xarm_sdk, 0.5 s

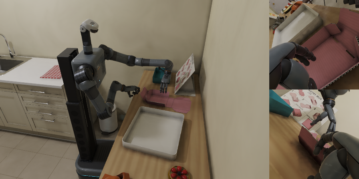R 369 160 898, 42 13 -90, 87 25 43, 28, tips 17 15 108, 27 77 109, 6 44 75, -13 40 66. L 618 231 931, 0 0 -100, 24 97 0, 91, tips 17 8 123, 28 -99 125, 6 -99 124, -17 -97 121. Base. Camera 550 -1271 1851, -11 84 -53, 99 12 -3
right.set_servo_cartesian([369.0, 160.0, 897.9, 154.2, -0.3, 106.2])
right.set_gripper_position(251)
right.move_thumb(17.3, 15.4, 107.7)
right.move_index(26.7, 76.5, 109.2)
right.move_middle(5.6, 43.8, 74.8)
right.move_ring(-13.1, 40.2, 66.4)
left.set_servo_cartesian([618.0, 231.4, 931.5, -180.0, 0.2, 165.9])
left.set_gripper_position(804)
left.move_thumb(16.6, 8.5, 123.1)
left.move_index(28.3, -98.7, 124.9)
left.move_middle(5.6, -99.0, 124.3)
left.move_ring(-17.1, -97.4, 120.9)
base.move(0.0, 0.0, 0.0)

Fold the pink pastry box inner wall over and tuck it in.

right.set_servo_cartesian([369.1, 160.1, 897.8, 154.2, -0.3, 106.2])
right.set_gripper_position(248)
right.move_thumb(16.6, 15.2, 107.4)
right.move_index(26.7, 76.6, 108.4)
right.move_middle(5.6, 43.9, 74.8)
left.set_servo_cartesian([618.4, 232.8, 896.4, -180.2, -0.5, 165.9])
left.set_gripper_position(538)
left.move_thumb(16.9, -6.8, 123.0)
left.move_index(27.3, -82.7, 124.8)
left.move_middle(5.6, -82.0, 124.3)
left.move_ring(-16.1, -81.1, 121.0)
